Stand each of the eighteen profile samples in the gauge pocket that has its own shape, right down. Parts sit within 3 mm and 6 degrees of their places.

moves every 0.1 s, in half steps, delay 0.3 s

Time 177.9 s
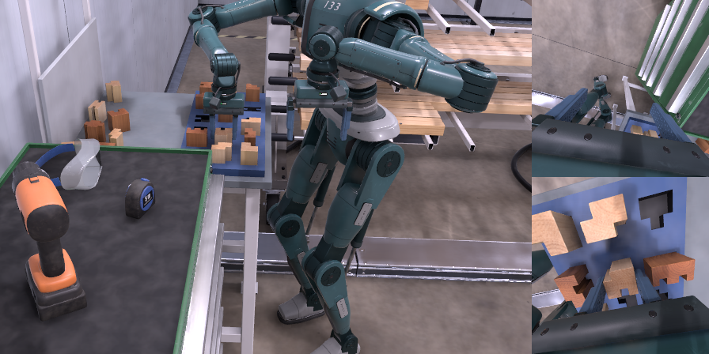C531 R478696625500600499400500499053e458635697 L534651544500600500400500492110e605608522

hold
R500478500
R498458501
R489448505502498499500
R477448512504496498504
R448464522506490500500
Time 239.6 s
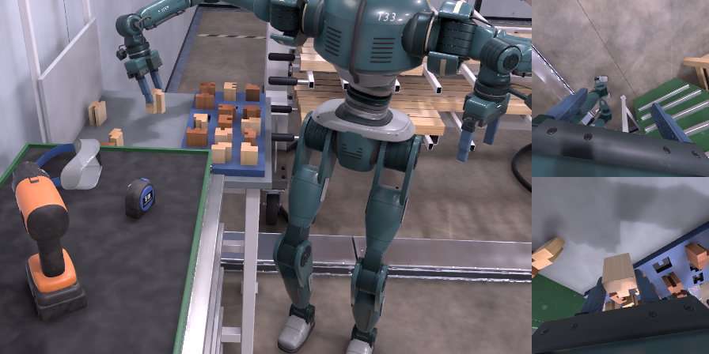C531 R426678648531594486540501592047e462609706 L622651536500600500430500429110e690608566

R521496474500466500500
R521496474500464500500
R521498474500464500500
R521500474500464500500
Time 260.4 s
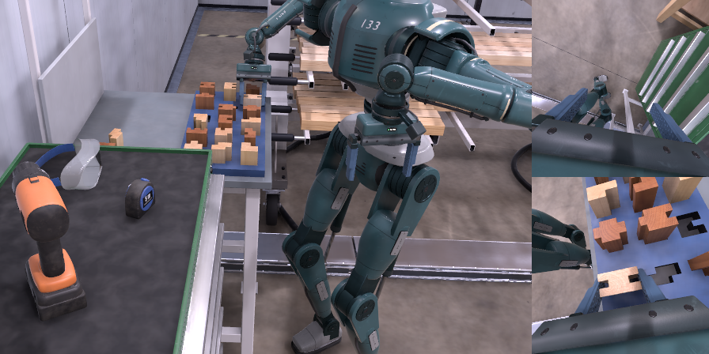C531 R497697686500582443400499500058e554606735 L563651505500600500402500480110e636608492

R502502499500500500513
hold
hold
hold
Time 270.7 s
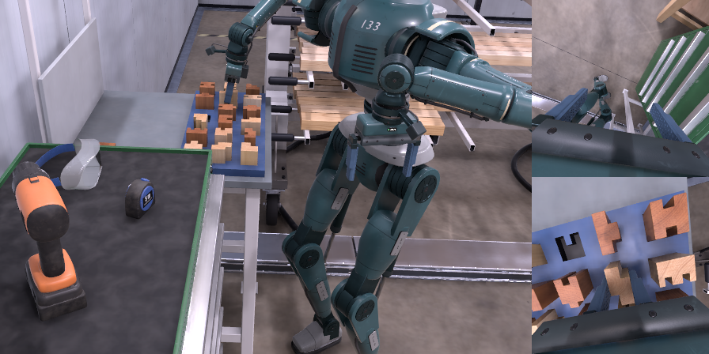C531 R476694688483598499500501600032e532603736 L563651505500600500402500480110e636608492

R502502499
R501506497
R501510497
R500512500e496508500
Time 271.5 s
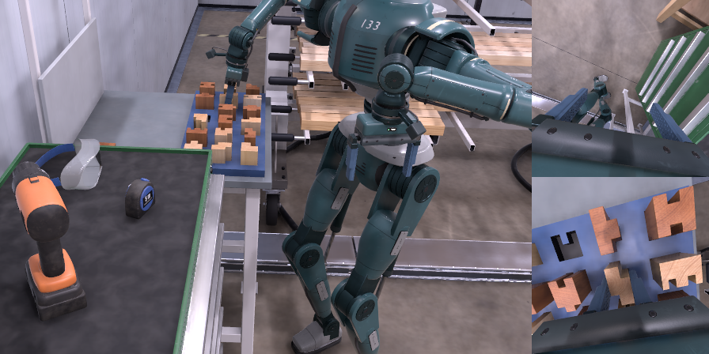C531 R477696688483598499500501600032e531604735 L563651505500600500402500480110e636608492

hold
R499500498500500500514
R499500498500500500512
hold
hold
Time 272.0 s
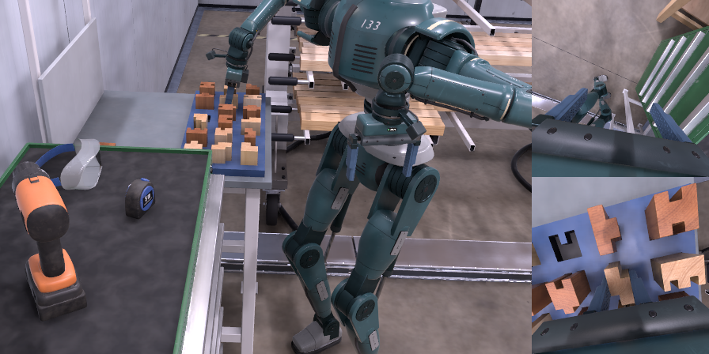C531 R477697688483598499500501600032e530605735 L563651505500600500402500480110e636608492

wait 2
R500480500
R500460500
R497446497
R488442488500500500505
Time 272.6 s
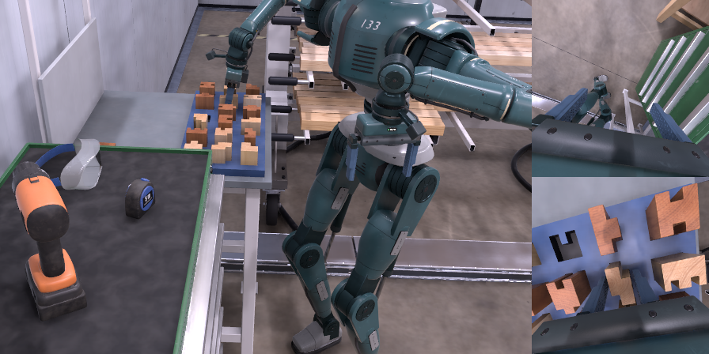C531 R477697687483598499500501600044e530605735 L563651505500600500402500480110e636608492

R466460465501500502500
R444480439502500504507
R432490427500500504500
R431494423500500504504
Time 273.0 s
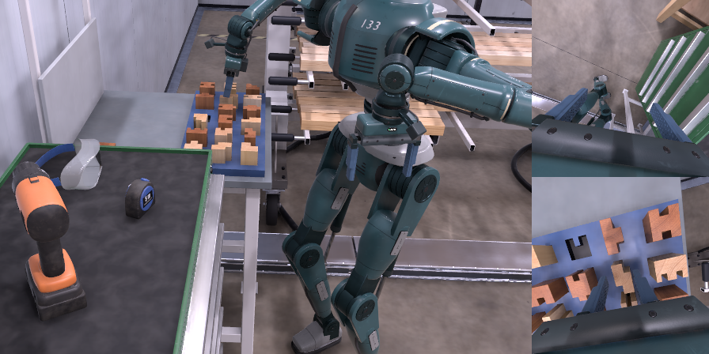C531 R475686686482598499500501600045e534603736 L563651505500600500402500480110e636608492

R431494423500500504500
R431496425500500504504
R431498425500500504500
R433498424500500504503
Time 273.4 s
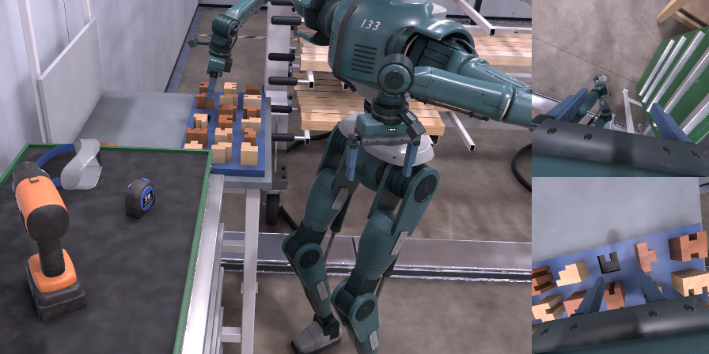C531 R462683671480598499500501600056e513608731 L563651505500600500402500480110e636608492

R433498424500502506500
R433498424e426508433
R435500423500500504500
R432496420500500506500
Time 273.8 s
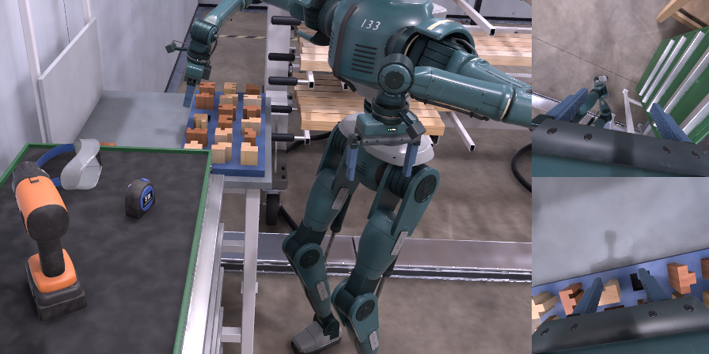C531 R447682654477597499500500600063e493612719 L563651505500600500402500480110e636608492

R435496423500500506500
R436496425
R436500425500500504500
R435504423500500506500e465506417
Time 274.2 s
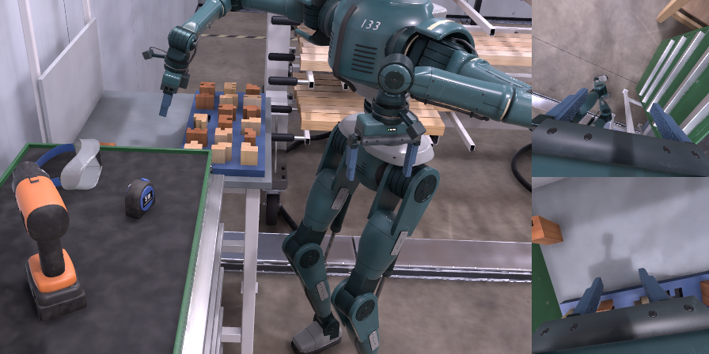C531 R432682637473596500501500600063e478615703 L563651505500600500402500480110e636608492

R437506429499500507500e468502414
R440506434
R447506440500500504500
R451506447500500504500
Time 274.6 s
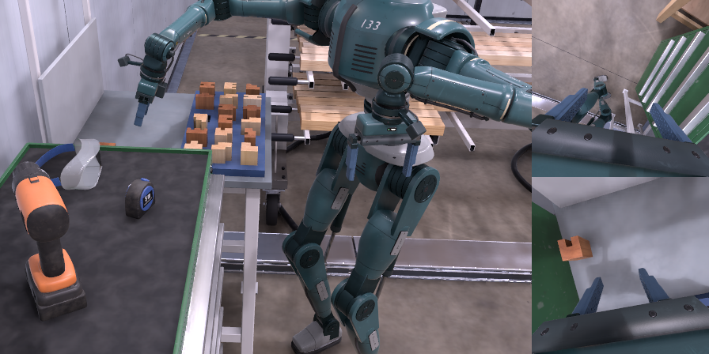C531 R417682619470596500501500600063e468616684 L563651505500600500402500480110e636608492

R456506453500500504500
R463508459
R472512469
R478514479499500503500
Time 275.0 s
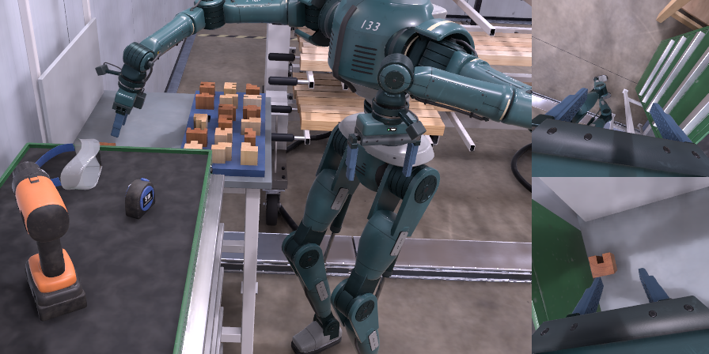C531 R405683605468595500501500600063e464618667 L563651505500600500402500480110e636609492

R489516489
R498516496
R500512500
hold
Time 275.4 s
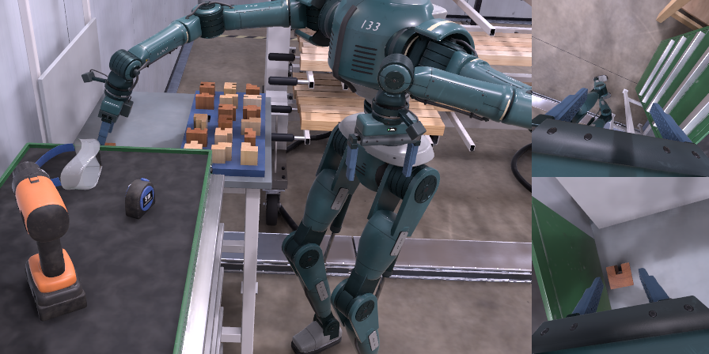C531 R399685598466594500501500600063e464620655 L563651505500600500402500480110e636609492

R500500500
hold
R500500500
R501508502
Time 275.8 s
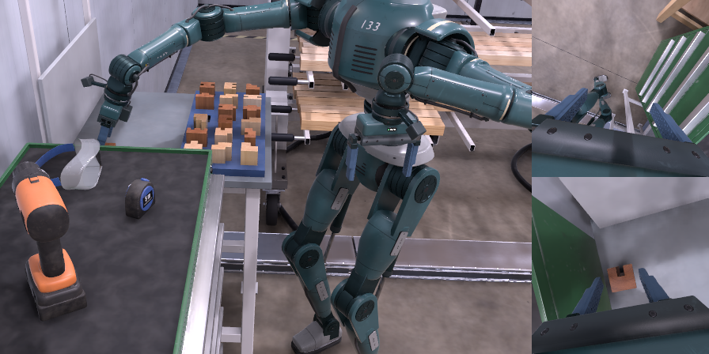C531 R399688597466594500501501600063e465621654 L563651505500600500402500480110e636609492

R501518502
R499526503
R500530500
R500530500
R500528500
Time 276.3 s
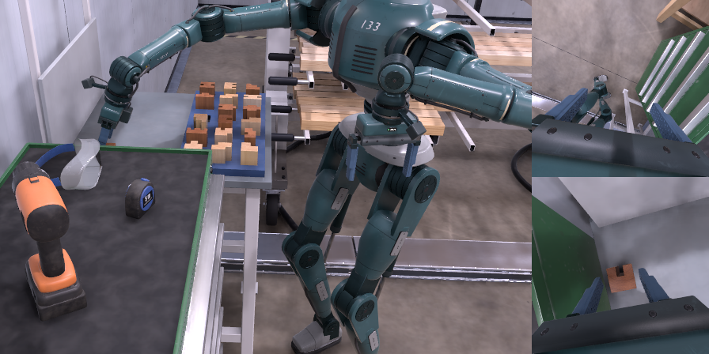C531 R399690598466594500501501600063e465622654 L563651505500600500402500480110e636609492

R500522500
R500516500
hold
hold
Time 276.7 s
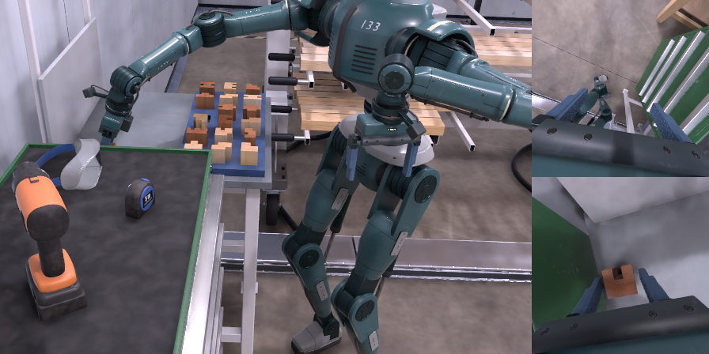C531 R399696598466594500501501600063e465626652 L563651505500600500402500480110e636609492

R500500500501500502495
hold
hold
R500500500500500500495
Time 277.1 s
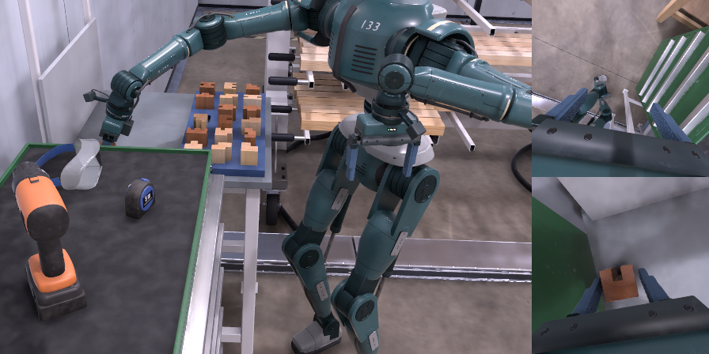C531 R399698598466594500501501600063e466627652 L563651505500600500402500480110e636609492

hold
R500500500500500500495
hold
R500500500500500500495
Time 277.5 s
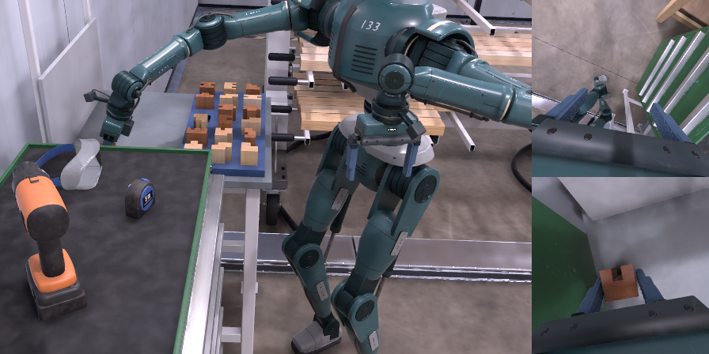C531 R399698598465594500501500600053e466627652 L563651505500600500402500480110e636609492

hold
hold
hold
hold
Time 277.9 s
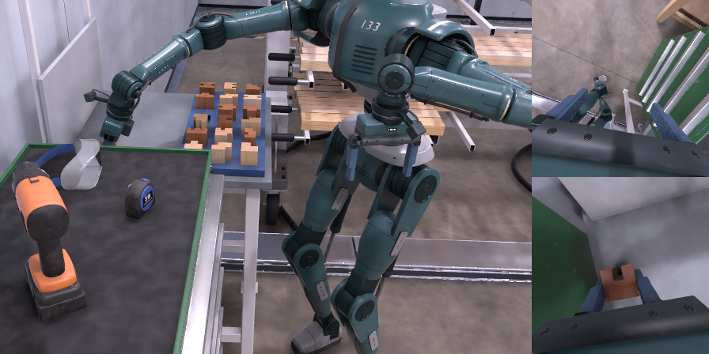C531 R399698598465594500501500600048e466627652 L563651505500600500402500480110e636609492

R502482499
R503464501
R509454511
R522454526
R537462547
R552474561
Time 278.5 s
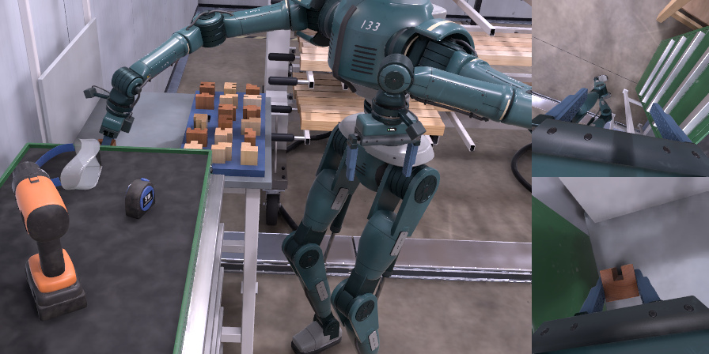C531 R399695598465594500501500600048e465625653 L563651505500600500402500480110e636609492

R561482572501498497500
R564482575
R564484575
R562486574e533480588
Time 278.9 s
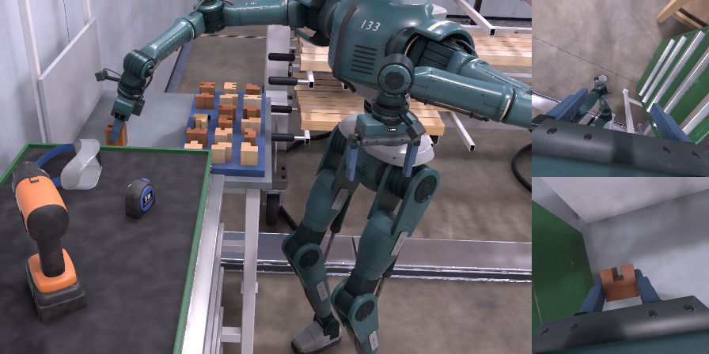C531 R407686607465594500501500600048e465620670 L563651505500600500402500480110e636609492

R562486574
R563488573
R563490573500500500500
R562490574
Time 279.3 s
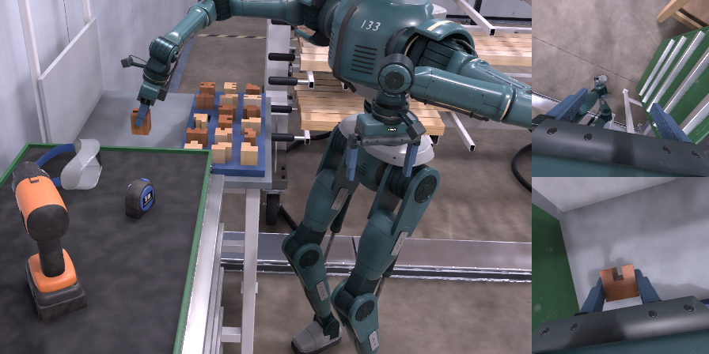C531 R420682624465594500500500600048e471616690 L563651505500600500402500480110e636608492

R563490573
R565490572
R562494569502498499500
R558496567
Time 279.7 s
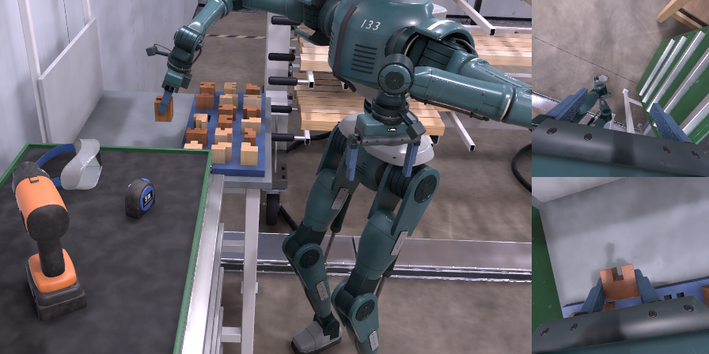C531 R434680640465594500500500600048e482614708 L563651505500600500402500480110e636608492

R555498564
R548502558499500498500
R539514546
R528526531
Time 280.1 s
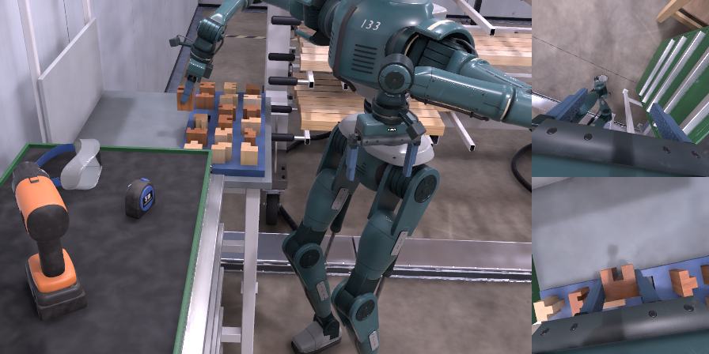C531 R448678656465594500499500600048e497611723 L563651505500600500402500480110e636608492

R515536515e514504507
R506542504
R502538499
R500530500
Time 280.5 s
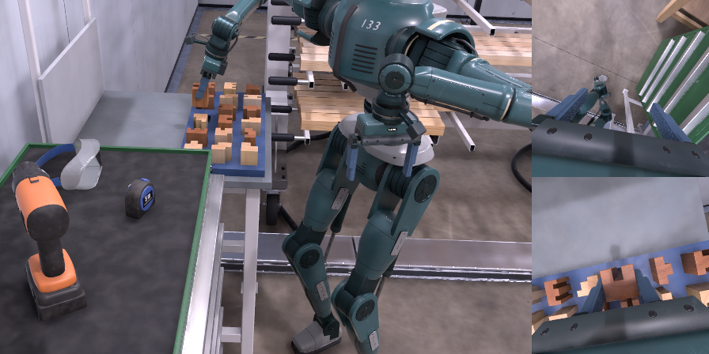C531 R457681666465594499499500600048e510609730 L563651505500600500402500480110e636608492

R500522500
R500516500
R500508500
hold
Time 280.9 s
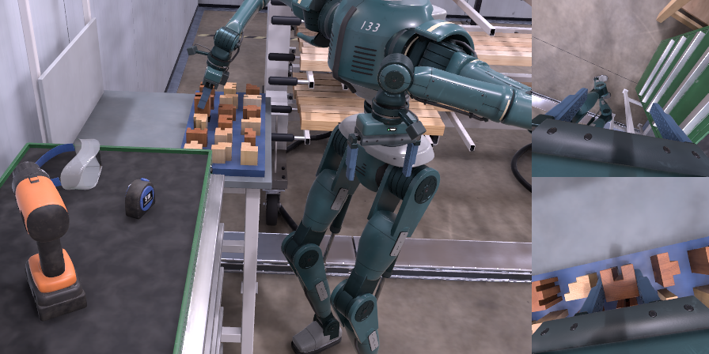C531 R457689666465594500499500600048e508610729 L563651505500600500402500480110e636609492

hold
R500504500
R502508499
R502510499
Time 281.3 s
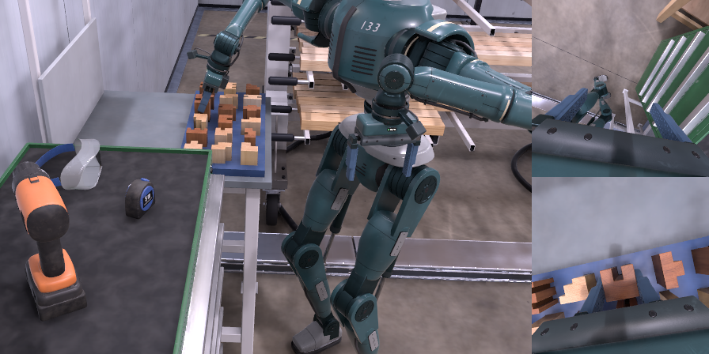C531 R457691667465594500499500600048e507610729 L563651505500600500402500480110e636609492

R502508499
R500504500
R500502500
hold
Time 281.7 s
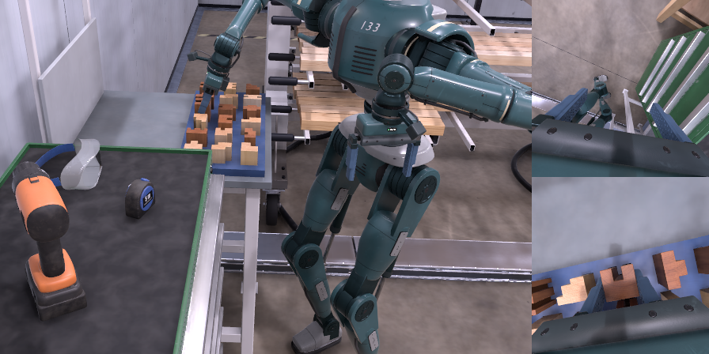C531 R458693666465594500499500600048e507610728 L563651505500600500402500480110e636609492

hold
R500504500
R500508500
R500510500
R500512500
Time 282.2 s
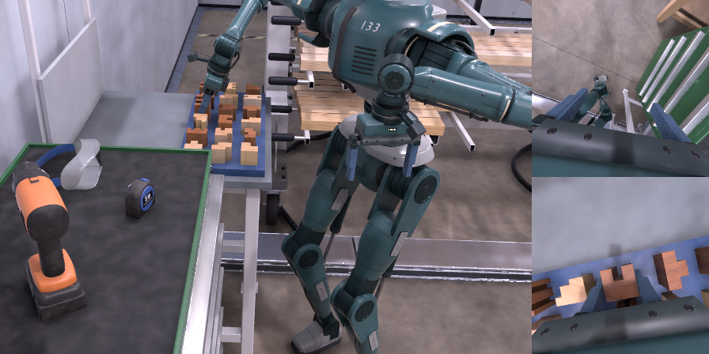C531 R458694666465594500499500600048e506611728 L563651505500600500402500480110e636609492

R500510500
R500508500
hold
hold
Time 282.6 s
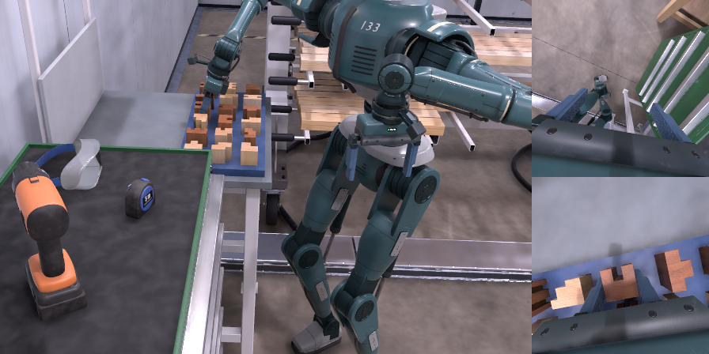C531 R458696666465594500499500600048e505611728 L563651505500600500402500480110e636609492

R500502500500500500514
R500502500500500500513
hold
hold
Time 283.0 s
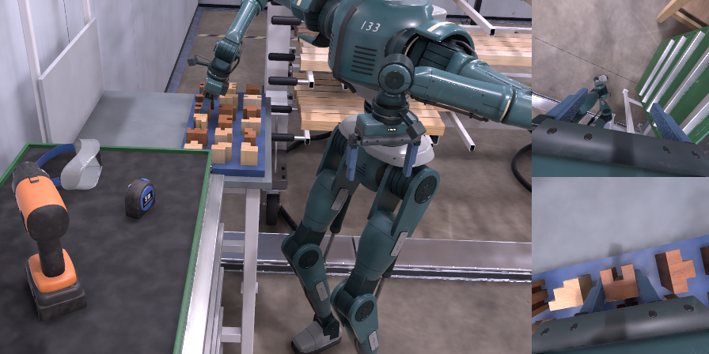C531 R457697666465594500499500600048e505611727 L563651505500600500402500480110e636609492

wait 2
R500482500
R500464500
R500450500
R499440498499500498525
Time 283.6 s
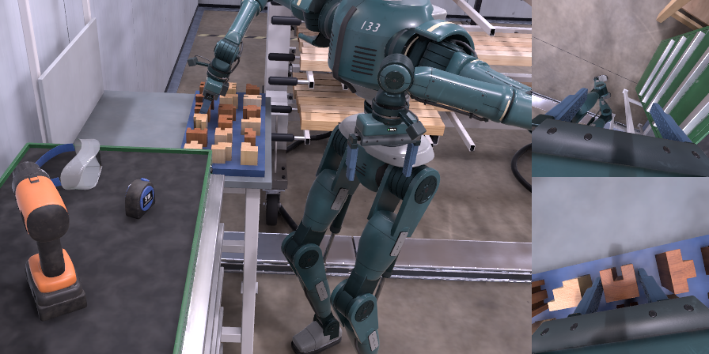C531 R457697666465594500499500600061e505611727 L563651505500600500402500480110e636609492

R491430493500500494500
R481424491501500487540
R477426488501500482535
R479430487499500481500
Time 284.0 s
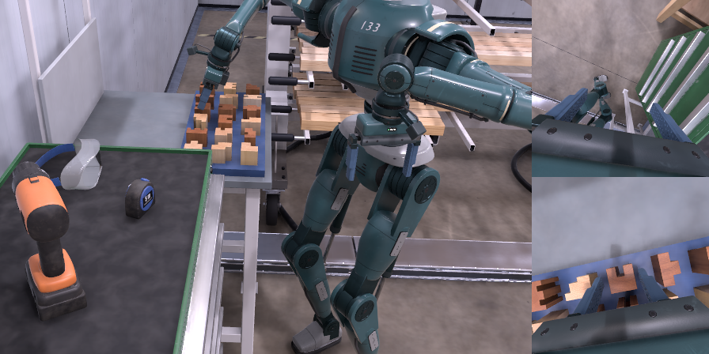C531 R457686666466594499499500600066e509609729 L563651505500600500402500480110e636609492

R482436488499500481500
R484442492500500485500
R486450493501500487500
R488456492500500489500
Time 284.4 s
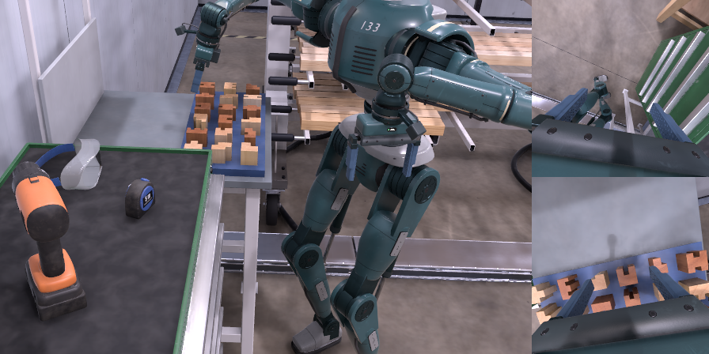C531 R453670664477597499499501600102e506610728 L563651505500600500402500480110e636609492

R488462492501500491500
R491470495501500491500
R495484498
R497496499
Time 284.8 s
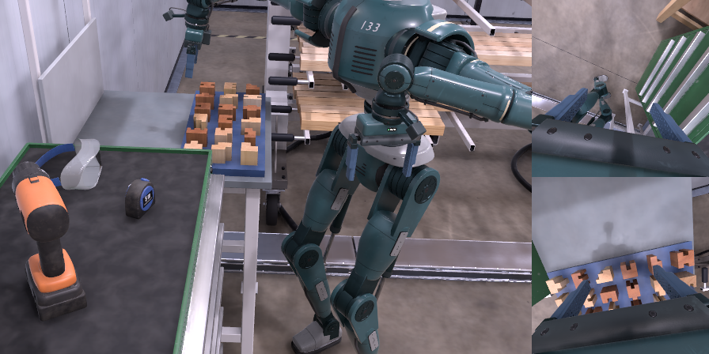C531 R450658662488599499499501600110e499610724 L563651505500600500402500480110e636609492

hold
hold
hold
hold
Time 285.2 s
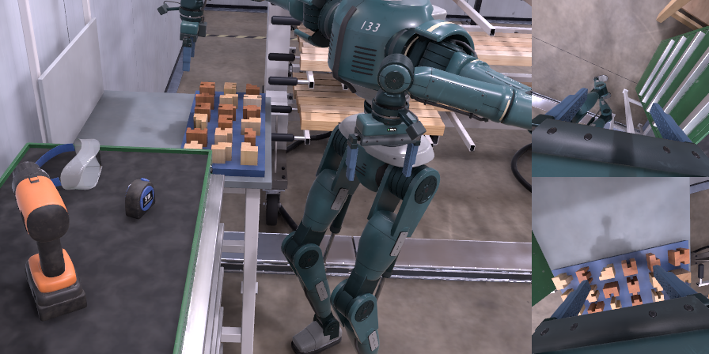C531 R449654661492600499499501600110e497610722 L563651505500600500402500480110e636609492

hold
hold
hold
hold
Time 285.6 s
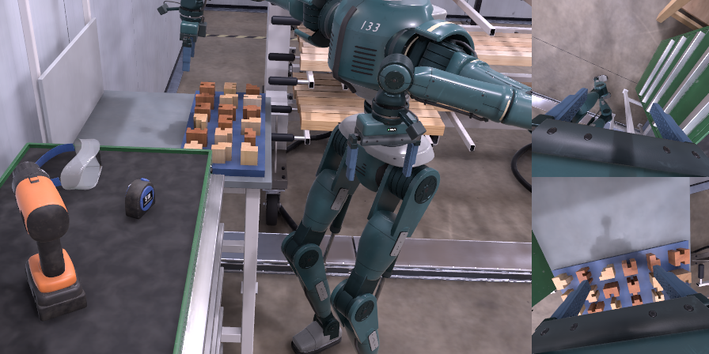C531 R449654661491600499499501600110e497610722 L563651505500600500402500480110e636609492

hold
hold
hold
hold
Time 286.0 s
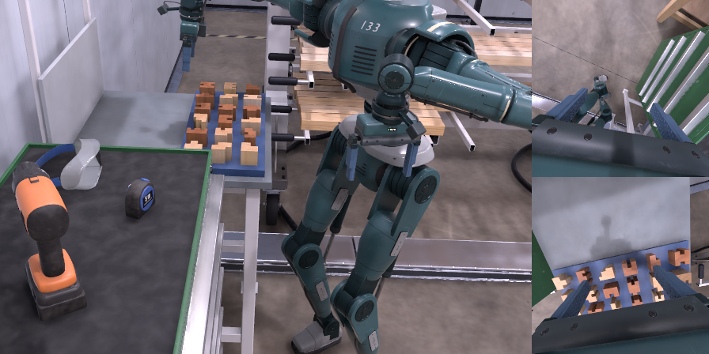C531 R449654661491600499499501600110e497610722 L563651505500600500402500480110e636609492

done
